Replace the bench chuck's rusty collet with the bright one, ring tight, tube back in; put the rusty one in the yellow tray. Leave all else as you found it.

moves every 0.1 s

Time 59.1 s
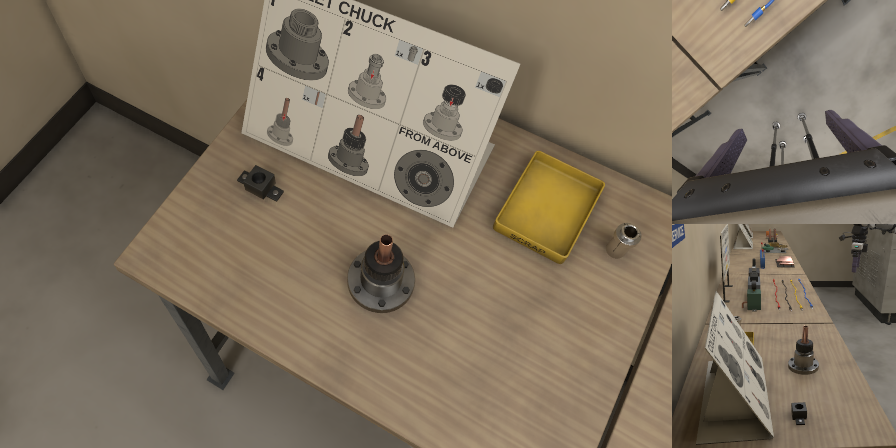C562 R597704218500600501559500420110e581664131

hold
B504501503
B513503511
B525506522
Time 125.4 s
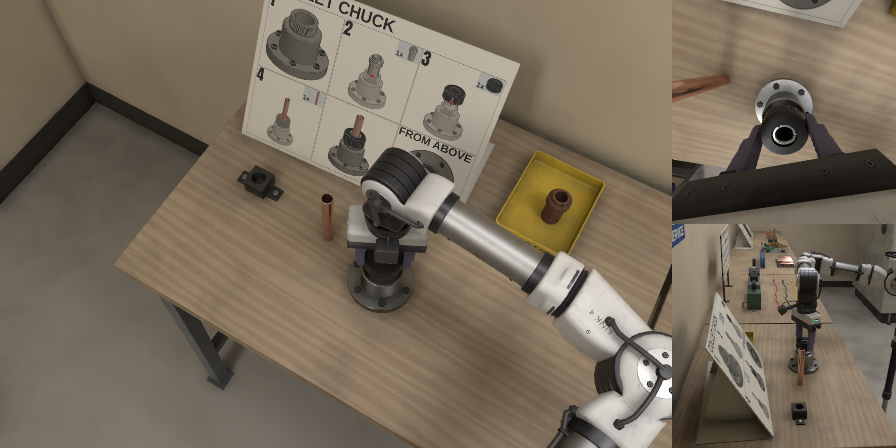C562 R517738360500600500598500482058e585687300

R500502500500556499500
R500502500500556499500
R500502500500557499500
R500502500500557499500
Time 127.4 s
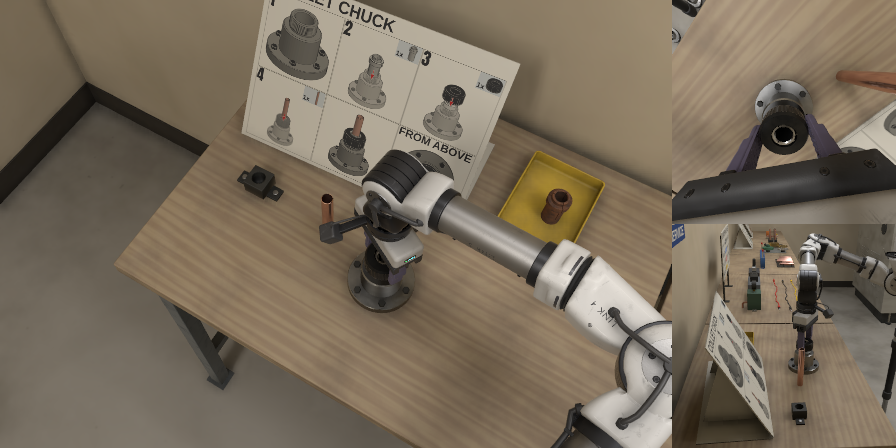C562 R517739360499600501461499592058e582669297

R501502500499556499500
R501502500499556499500
R501502500499553499500e495490500
R501502500499534499500
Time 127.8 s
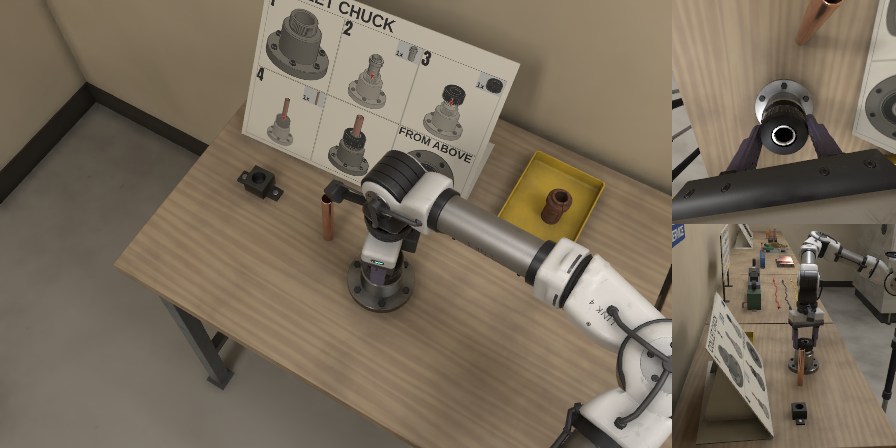C562 R517739360500600501536499593058e581667297

hold
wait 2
R501502500499500500513
hold
hold
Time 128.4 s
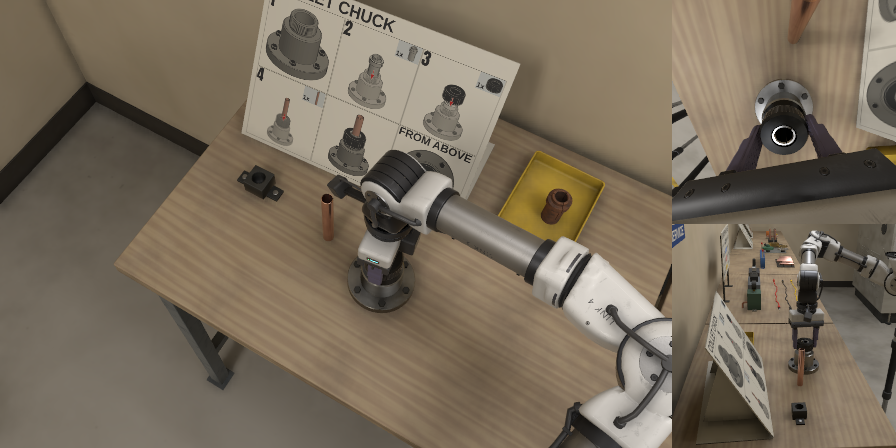C562 R517739360500600501540499592059e581666297

hold
hold
hold
R500500500500488500500
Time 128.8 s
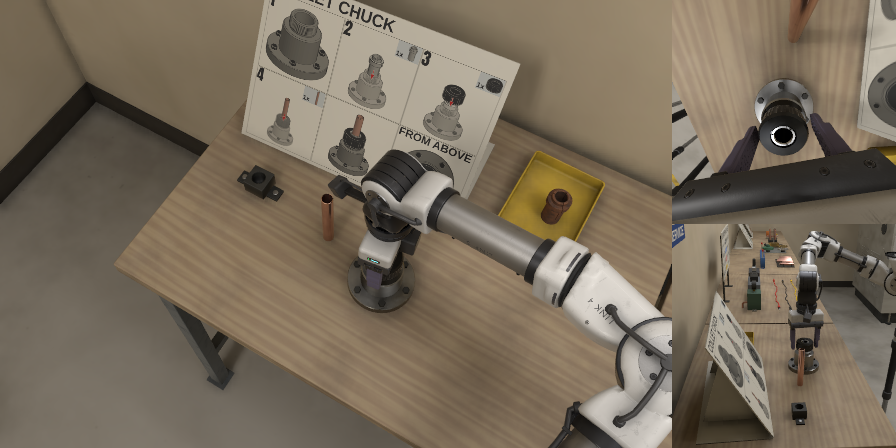C562 R517739360500600500538500592071e581667297

R500500500500467500500
R500500500500452500500
R500500500500446501500
R500500500500445501500
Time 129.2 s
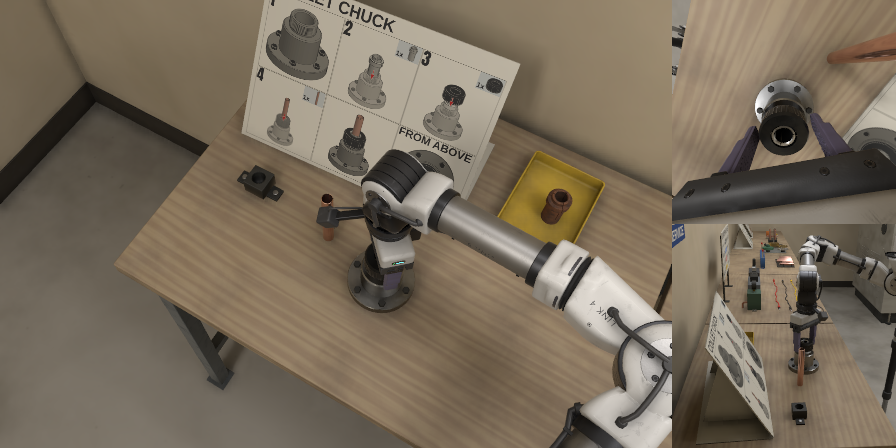C562 R517739360499600500469500595071e582671298

R500500500500446500500
R500499500500446500500
R500500500500446500500
R500500500500446500500
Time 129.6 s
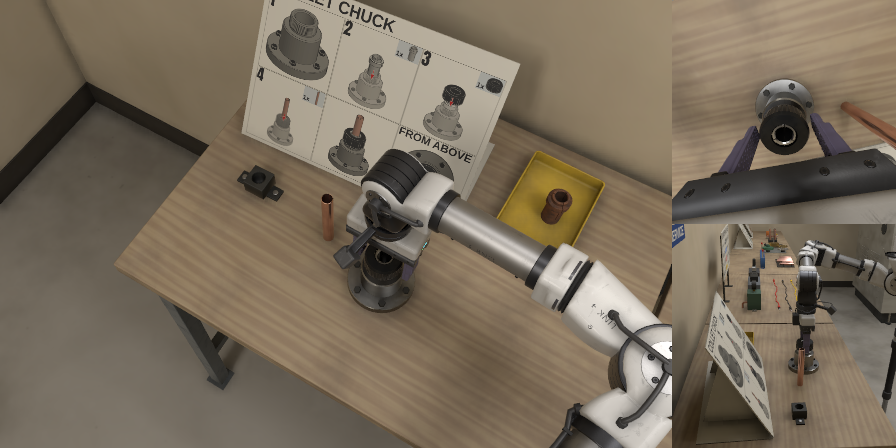C562 R517739360500600500410500544071e583676299

R499500500500446501500e502513502
R500500500500446501500
R500500500500446500500
R500499500500445500500
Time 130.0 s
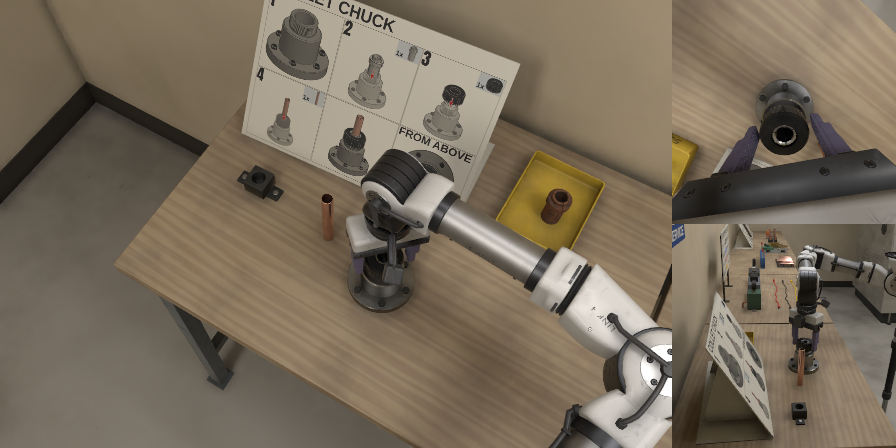C562 R517739360500600500406500466071e584681299

R500500500500445500500
R500500500500446501500
R500500500500446501500
R500500500500446500500
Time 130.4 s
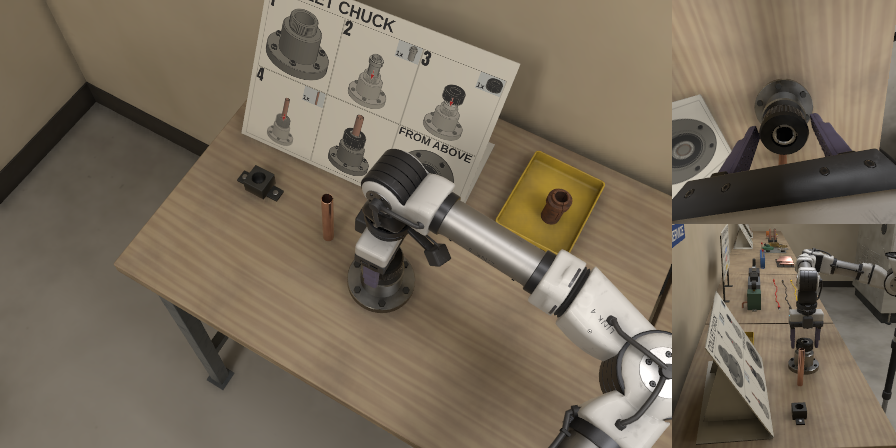C562 R517739360500600500460500409071e585684300

R500500500500446500500
R500499500500446500500e500510502
R500499500500446501500
R500500500500446501500
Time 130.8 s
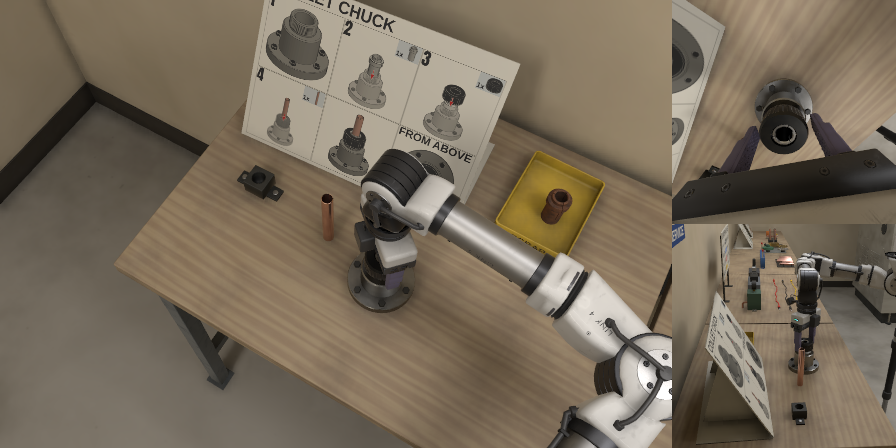C562 R517739360499600500538500407071e585688300

R500500501500446500500
R500500500500457500500
R500500500500479500500
hold
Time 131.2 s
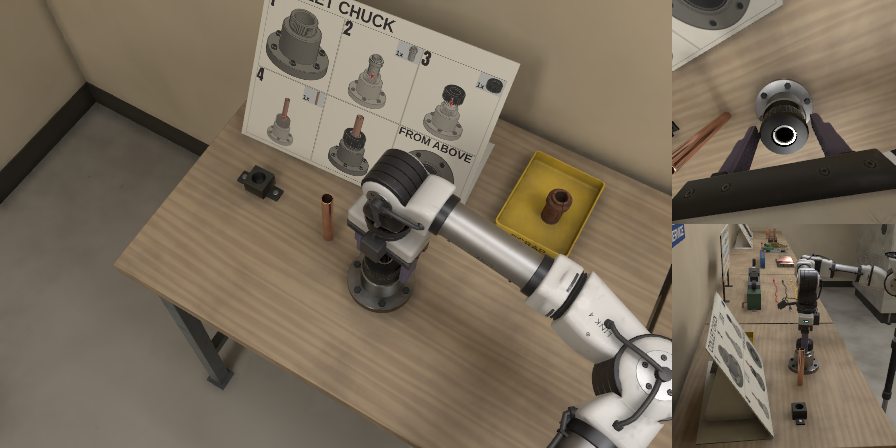C562 R517739360500600500577500436071e585690300

hold
R500500500500500500460
R500500500500500500460
R500500500500500500460
R500501500500500500460
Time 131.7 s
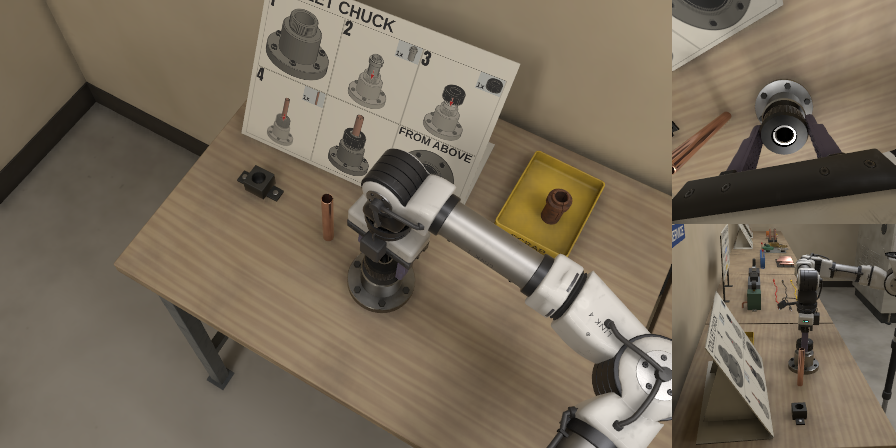C562 R517739360500600500577500436057e585689300

R500501500500500500490
R500501500500500500490
R500501500500504500490
R500501500500523500500
R499501500500543500500
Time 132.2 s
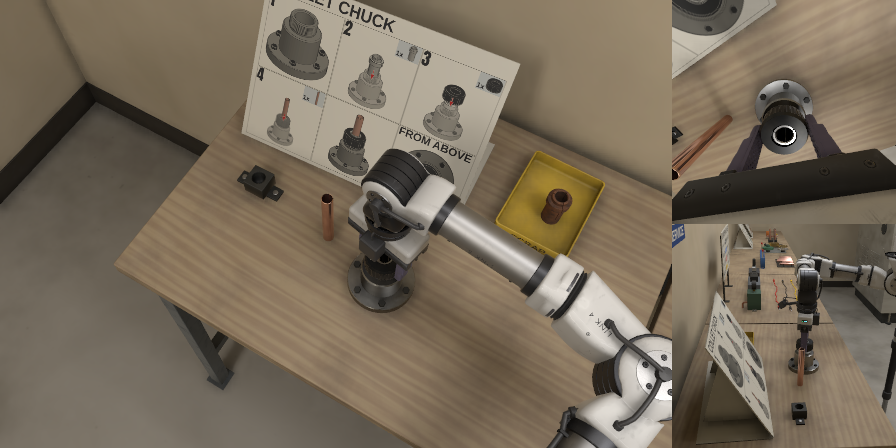C562 R517739360500600500567500426057e585689300

R499501500500553499500
R499501500499555499500
R499501500499555499500
R499501500499555499500e499494500
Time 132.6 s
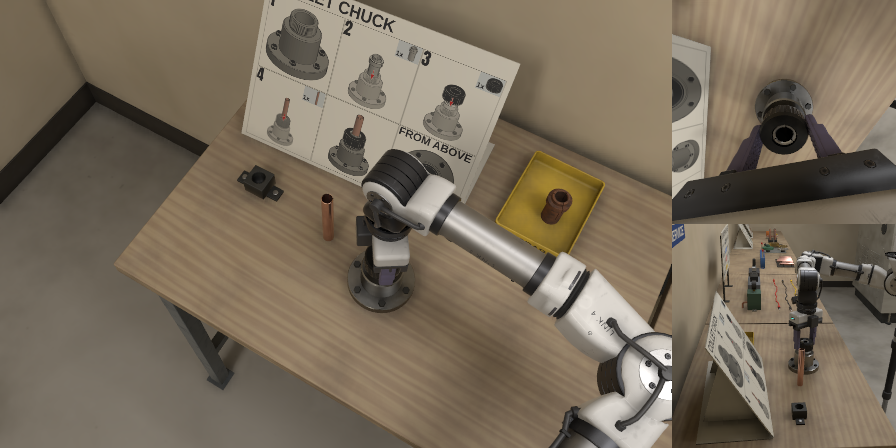C562 R517739360500600500494500400057e585686300

R499501500499555499500
R499501500499555499500
R499501500499555499500
R499501500500555499500
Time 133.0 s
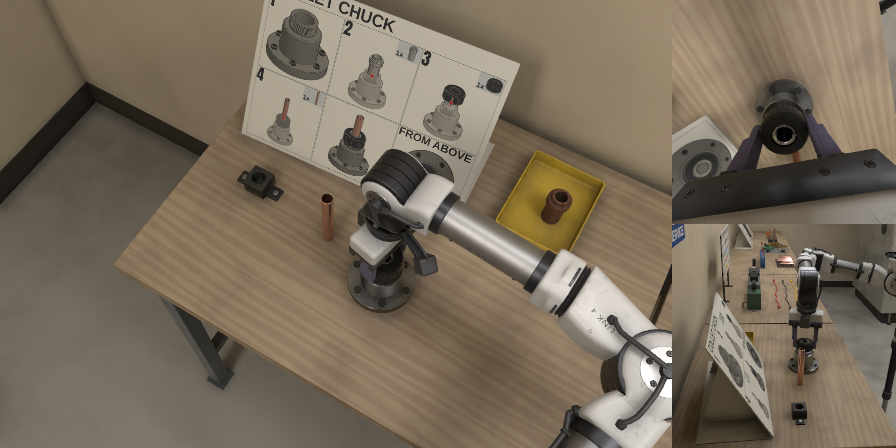C562 R517739360500600500423500436058e584682300

R499501500500555499500e499495500
R499501500500555499500
R499501501500555499500
R499501501500555499500
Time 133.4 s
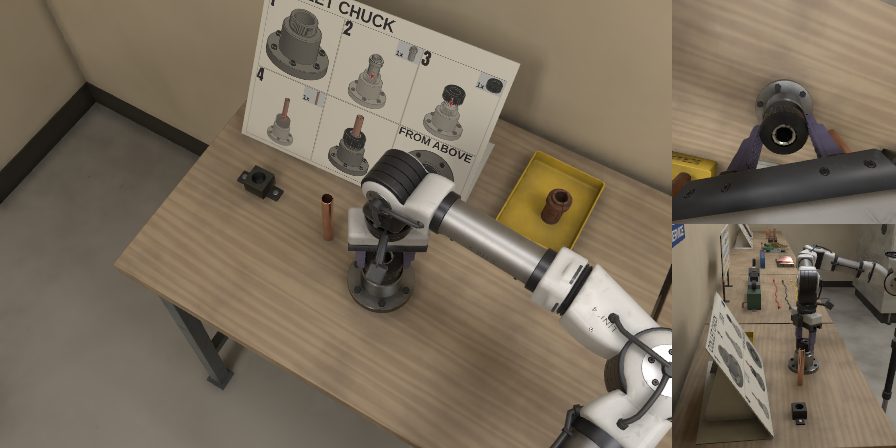C562 R517739360499600500401499513057e584679299

R500501500500555499500
R500501500500555499500
R500501500499555499500
R500501500499555498500
